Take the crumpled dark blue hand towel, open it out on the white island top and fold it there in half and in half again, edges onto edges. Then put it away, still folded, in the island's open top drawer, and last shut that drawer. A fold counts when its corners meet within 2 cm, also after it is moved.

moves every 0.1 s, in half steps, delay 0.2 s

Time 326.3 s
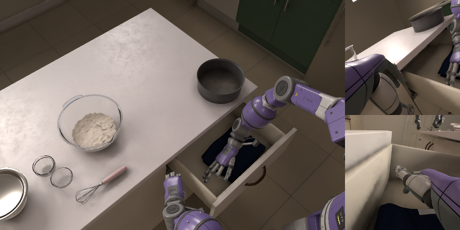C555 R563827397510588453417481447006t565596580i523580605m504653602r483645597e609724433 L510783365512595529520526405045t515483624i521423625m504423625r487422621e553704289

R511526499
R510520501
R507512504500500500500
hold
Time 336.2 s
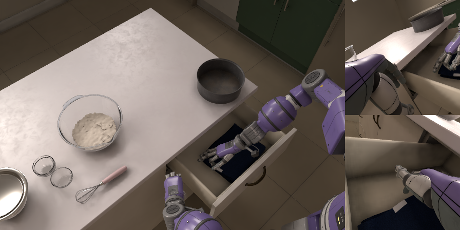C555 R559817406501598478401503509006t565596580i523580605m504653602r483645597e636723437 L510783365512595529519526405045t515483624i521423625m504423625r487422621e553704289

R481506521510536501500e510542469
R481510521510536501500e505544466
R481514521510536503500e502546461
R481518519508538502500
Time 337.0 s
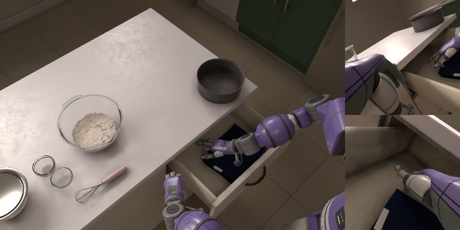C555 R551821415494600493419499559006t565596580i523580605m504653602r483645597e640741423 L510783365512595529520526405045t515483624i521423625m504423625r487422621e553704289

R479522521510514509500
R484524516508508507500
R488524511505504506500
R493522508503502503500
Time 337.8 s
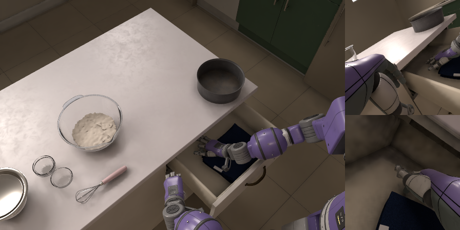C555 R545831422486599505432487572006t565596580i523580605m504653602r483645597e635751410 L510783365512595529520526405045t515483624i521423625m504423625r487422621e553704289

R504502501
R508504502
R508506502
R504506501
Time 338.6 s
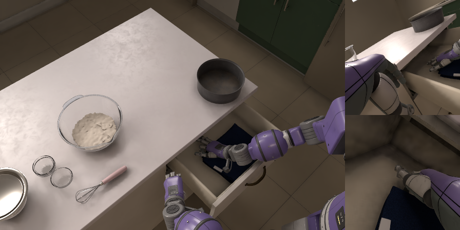C555 R546833422485599505432486572006t565596580i523580605m504653602r483645597e636752409 L510783365512595529520526405045t515483624i521423625m504423625r487422621e553704289

R496502492
R494502492
R495502490
R493504487
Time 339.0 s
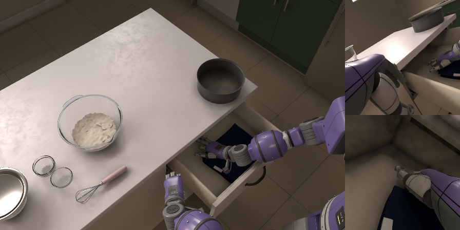C555 R546833422485599505432486572006t565596580i523580605m504653602r483645597e635752408 L510783365512595529519526405045t515483624i521423625m504423625r487422621e553704289

hold
R498502499500500500500 L496502499
hold
hold
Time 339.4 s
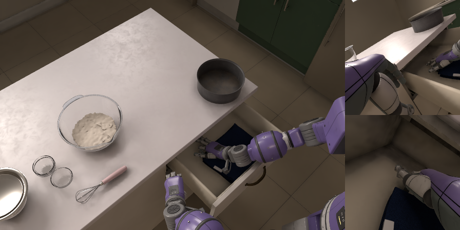C555 R545833422485599506432485572006t565596580i523580605m504653602r483645597e635753408 L511783365512595529520526405045t515483624i521423625m504423625r487422621e553704289

R498502499
hold
R497500501
R499492504497500497500
R498482506494500492500 L497500501
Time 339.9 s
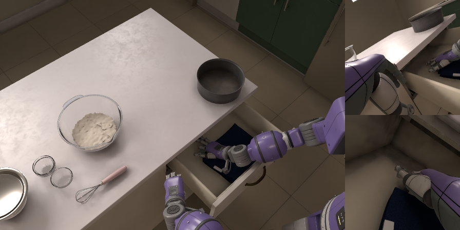C555 R545833422485599506432485572006t565596580i523580605m504653602r483645597e635753408 L510783365512595529519526405045t515483624i521423625m504423625r487422621e553704289

R498472506493500489500
R499470502493500487500
R501468503493500487500
R501468504495498490500
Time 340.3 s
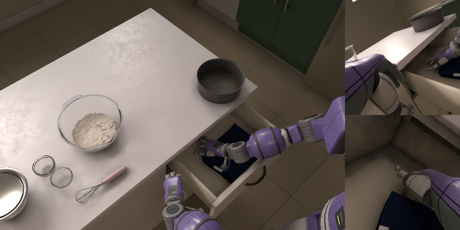C555 R545830422489599503432491572006t565596580i523580605m504653602r483645597e634751412 L510783365512595529519526405045t515483624i521423625m504423625r487422621e553704289

R501478504
R502490501499500497500
hold
hold
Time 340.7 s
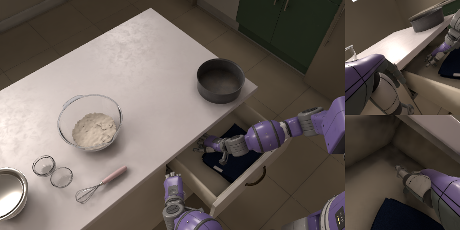C555 R545824423496600499431498572006t565596580i523580605m504653602r483645597e634747416 L510783365512595529520526405045t515483624i521423625m504423625r487422621e553704289

Ri499495503
Ri498495503
Ri498495503
Ri499494503
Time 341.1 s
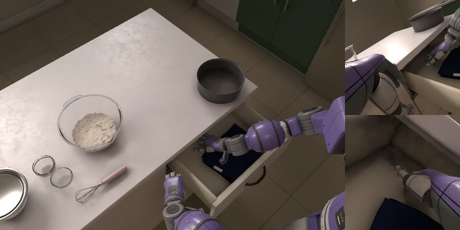C555 R545823423496600499431498572005t565596580i523579606m504653602r483645597e634747416 L510783365512595529519526405045t515483624i521423625m504423625r487422621e553704289

Ri500494503
Ri500494503
Ri500494502
Ri499494502
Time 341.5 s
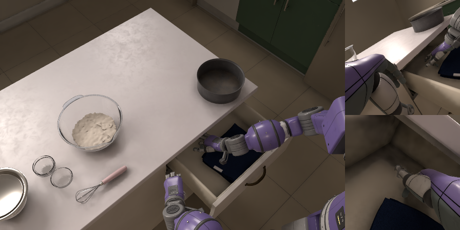C555 R545823423496600499431498572002t565596580i521572610m504653602r483645597e634747416 L510783365512595529520526405045t515483624i521423625m504423625r487422621e553704289

Ri499494502
Ri500496502
Ri500499502
Ri500501503
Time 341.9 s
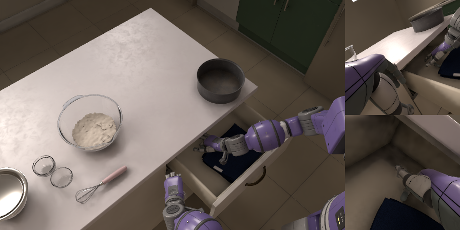C555 R545823423496600499431498572000t565596580i521565613m504653602r483645597e634747416 L510783365512595529520526405045t515483624i521423625m504423625r487422621e553704289

R497502501i500502503
R491504508i500503503
R483508514i500504503
R481514515i500504503
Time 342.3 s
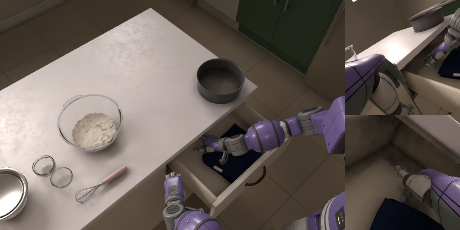C555 R545824423496600499431498572000t565596580i521565617m504653602r483645597e634747416 L510783365512595529520526405045t515483624i521423625m504423625r487422621e553704289

R486518512i500504503
R491520508i500504502
R497520503i500504502
R501516498i500504502
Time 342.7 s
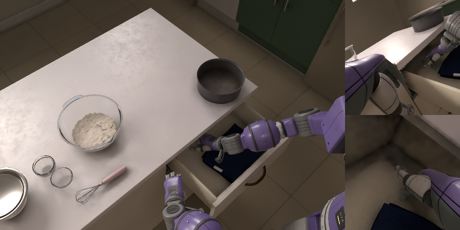C555 R542827426496600499431498572001t565596580i521570621m504653602r483645597e630748415 L510783365512595529520526405045t515483624i521423625m504423625r487422621e553704289

R504512495i500503502
R506508494i500503502
R507508492i500504502
R507510490i501504502
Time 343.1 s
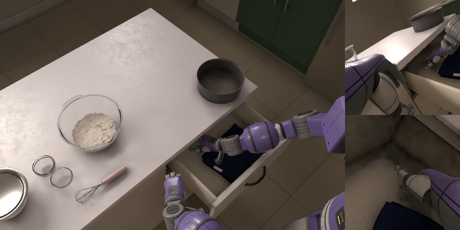C555 R542829426496600499431497572002t565596580i521573622m504653602r483645597e629749414 L510783365512595529520526405045t515483624i521423625m504423625r487422621e553704289

R507510490i501504502
R508512488i502504502
R508512488i502504502
R508512488i503504501
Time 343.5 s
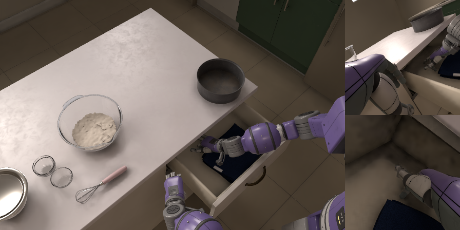C555 R542829425495600500431497572004t565596580i520577624m504653602r483645597e630749413 L510783365512595529520526405045t515483624i521423625m504423625r487422621e553704289

R506512487i503503501
R504514489i503502501
hold
hold
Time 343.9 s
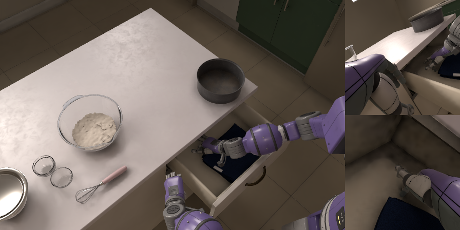C555 R543828423494600500431496573007t565596580i522583625m504653602r483645597e631750413 L510783365512595529519526405045t515483624i521423625m504423625r487422621e553704289

hold
R505506497
R506500500
R504494501
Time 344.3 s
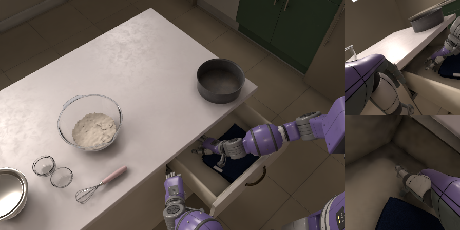C555 R543828423494600500431496573008t565596580i523584626m504653602r483645597e632750413 L510783365512595529519526405045t515483624i521423625m504423625r487422621e553704289

R504490499i501499500
R507492498
R509496499
Re500494506
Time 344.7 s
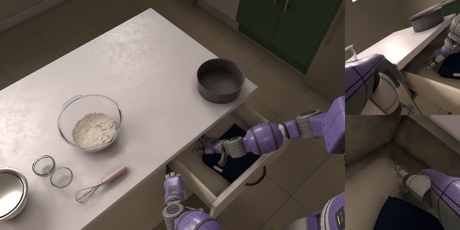C555 R544827423496600499431498572007t565596580i524583626m504653602r483645597e632749414 L510783365512595529519526405045t515483624i521423625m504423625r487422621e553704289

hold
hold
hold
hold
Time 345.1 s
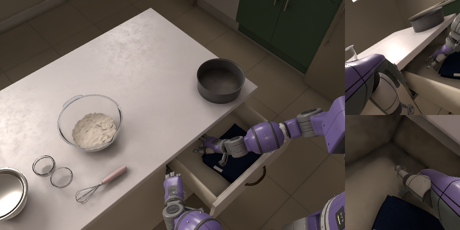C555 R545827423496600499431498572008t565596580i525584626m504653602r483645597e633748415 L510783365512595529520526405045t515483624i521423625m504423625r487422621e553704289

R501500498
R501502496
R505502491
R507502490
R507500492
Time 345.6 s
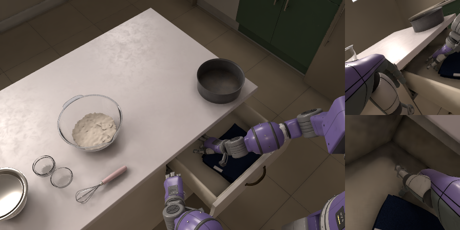C555 R545827422496600499431498572008t565596580i525584626m504653602r483645597e633748415 L510783365512595529520526405045t515483624i521423625m504423625r487422621e553704289

R506500494
R506500494
R507500492
R506500494
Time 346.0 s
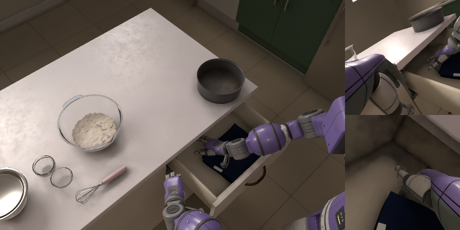C555 R547827420496600499431498572008t565596580i525584626m504653602r483645597e634749414 L510783365512595529520526405045t515483624i521423625m504423625r487422621e553704289

R504502495
hold
R501500498
hold
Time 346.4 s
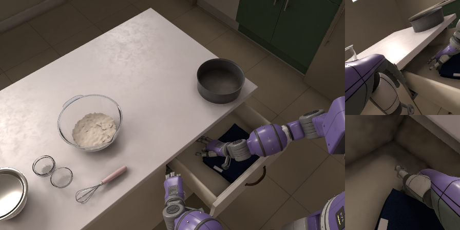C555 R548827419496600499431498572008t565596580i525584626m504653602r483645597e635749414 L510783365512595529520526405045t515483624i521423625m504423625r487422621e553704289

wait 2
R497500501
R496500505
R494500505
R494502506
R494502505
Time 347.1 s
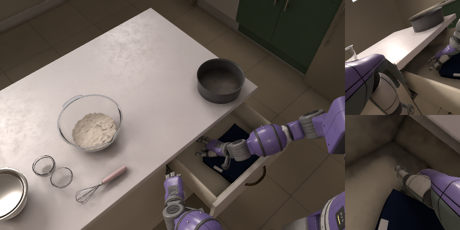C555 R547827419496600499431498572008t565596580i525584626m504653602r483645597e635749414 L510783365512595529520526405045t515483624i521423625m504423625r487422621e553704289

R496500507
R493498510
R491496514500502500500
R495496517501510498500
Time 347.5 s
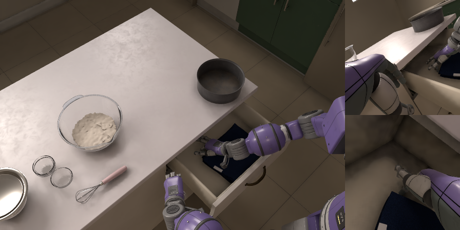C555 R546827420496600499431498572008t565596580i525584626m504653602r483645597e634749414 L510783365512595529520526405045t515483624i521423625m504423625r487422621e553704289

R499494523501520496500
R509494526502530494500
R516496530502536494500
R518498529501538496500
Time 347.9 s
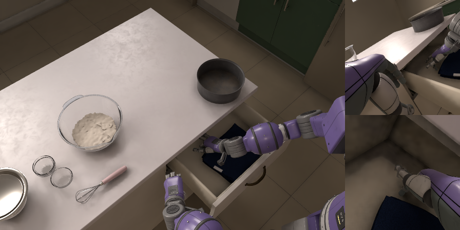C555 R545826424497600499436499577008t565596580i525584626m504653602r483645597e632749414 L510783365512595529520526405045t515483624i521423625m504423625r487422621e553704289

R518498529501538498500e491508489
R519502525500538500500e492508491
R523502528500540500500
R524502529500540500500
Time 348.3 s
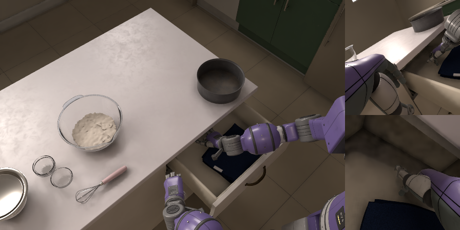C555 R549826430500600500458500591008t565596580i525584626m504653602r483645597e631751411 L510783365512595529519526405045t515483624i521423625m504423625r487422621e553704289

R523500528500536500500
R515502517501524498500
hold
hold
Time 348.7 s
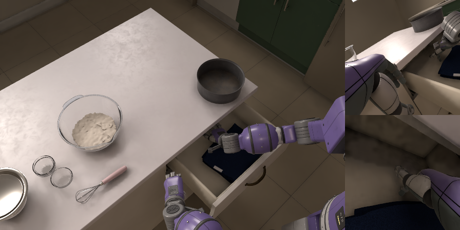C555 R554826436500600500485500599008t565596580i525584626m504653602r483645597e629753408 L510783365512595529519526405045t515483624i521423625m504423625r487422621e553704288

R520490483498494499500
R541480469494488500500
R556472461492484499500
R556466463492480498500
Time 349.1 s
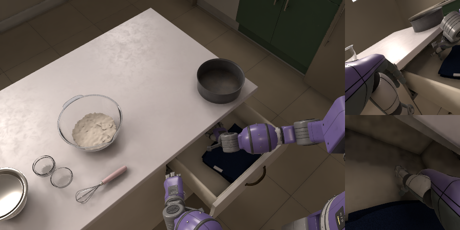C555 R555825436500600499488501599008t565596580i525584626m504653602r483645597e630753408 L510783365512595529519526405045t515483624i521423625m504423625r487422621e553704288

R560456464492474498500e576462539
R562446471494468498500
R559438479496464499500
R549436484500464500500
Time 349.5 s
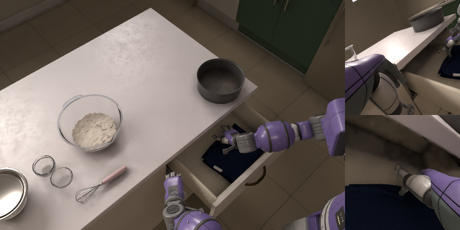C555 R567818428502600494474506596008t565596580i525584626m504653602r483645597e646748413 L510783365512595529519526405045t515483624i521423625m504423625r487422621e553704288

R540434492505464504500
R535436496506466506500
R532432499508466507500e544416541
R530432499509466505500
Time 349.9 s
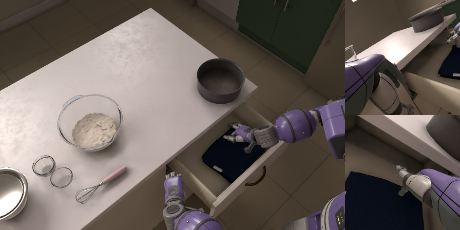C555 R578805424502600496450505587008t565596580i525584626m504653602r483645597e660735423 L510783365512595529519526405045t515483624i521423625m504423625r487422621e552704288

R529430501509466505500
R529438501507468504500
R519458500505478504500
hold
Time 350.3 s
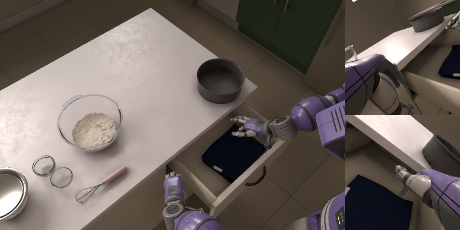C555 R584790424498600502430497572008t565596580i525584626m504653602r483645597e670717430 L510783365512595529520526405045t515483624i521423625m504423625r487422621e553704289

hold
hold
hold
hold
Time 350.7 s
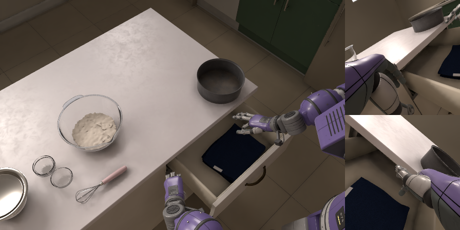C555 R586785424496600504423494564008t565596580i525584626m504653602r483645597e674710430 L510783365512595529520526405045t515483624i521423625m504423625r487422621e553704289

hold
R501502503
hold
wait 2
Rt502498501i500501500
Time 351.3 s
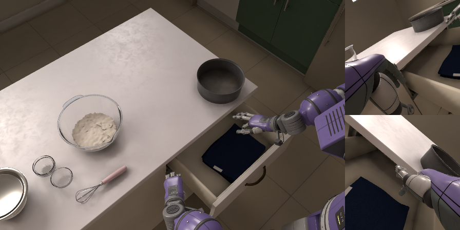C555 R586785424496600504424495564008t565596580i525584626m504653602r483645597e674710430 L510783365512595529520526405045t515483624i521423625m504423625r487422621e553704289

Rt511478515i499507501m500494506r500498503
Rt506447533i498514500m500479516r502489511
Rt479419542i497515499m500471518r503482516
Rt444412529i497514497m500463516r504473518
Rt450440514i498509498m500473509r503474514
